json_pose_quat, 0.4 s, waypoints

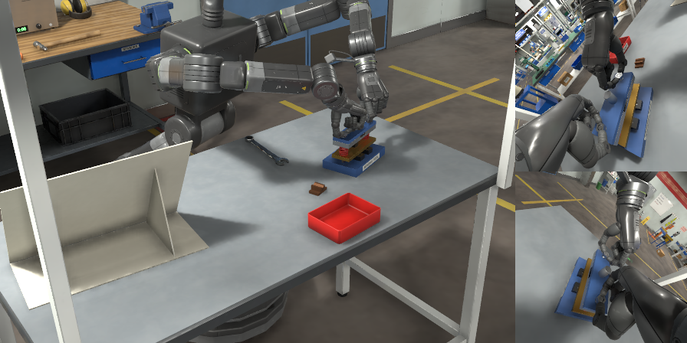R 568 -61 104, 0 0 -100, 21 98 0, 5, tips 16 32 107, 18 60 107, 6 45 63, -10 43 56, -22 42 51. L 566 63 104, 0 1 -100, -74 67 1, 5, tips 17 -32 106, 18 -60 108, 6 -45 63, -10 -43 56, -22 -41 51. Base. Camera 1408 -1533 909, -54 69 -47, 80 60 -4
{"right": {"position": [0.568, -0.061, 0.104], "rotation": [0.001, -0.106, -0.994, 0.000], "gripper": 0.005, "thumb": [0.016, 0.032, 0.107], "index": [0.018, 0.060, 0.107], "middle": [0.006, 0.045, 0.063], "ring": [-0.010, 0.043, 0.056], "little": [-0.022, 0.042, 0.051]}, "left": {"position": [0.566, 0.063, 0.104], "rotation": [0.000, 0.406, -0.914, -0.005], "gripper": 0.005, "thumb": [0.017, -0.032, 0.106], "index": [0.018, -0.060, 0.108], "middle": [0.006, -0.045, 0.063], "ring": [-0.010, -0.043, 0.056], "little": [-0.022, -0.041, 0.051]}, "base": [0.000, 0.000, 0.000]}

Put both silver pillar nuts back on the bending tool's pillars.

{"right": {"position": [0.565, -0.062, 0.102], "rotation": [0.001, -0.415, -0.910, 0.001], "gripper": 0.000, "thumb": [0.018, 0.040, 0.102], "index": [0.020, 0.051, 0.103], "little": [-0.021, 0.041, 0.052]}, "left": {"position": [0.567, 0.060, 0.101], "rotation": [0.001, 0.098, -0.995, -0.001], "gripper": 0.000, "thumb": [0.018, -0.041, 0.102], "index": [0.020, -0.050, 0.103], "middle": [0.006, -0.044, 0.063], "little": [-0.021, -0.041, 0.051]}}
